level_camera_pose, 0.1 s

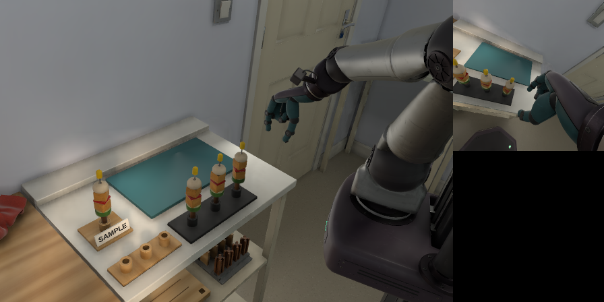R 170 472 826, -13 98 -14, -57 4 82, 31, tips 15 15 124, 15 79 126, 6 43 74, -10 41 66, -22 39 60. Camera 710, 5 55 83, 100 -9 0
R542618457487598486443504582031t500500500i500500500m500500500r500500500l500500500

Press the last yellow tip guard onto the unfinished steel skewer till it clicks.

R546616455488598485443505582031
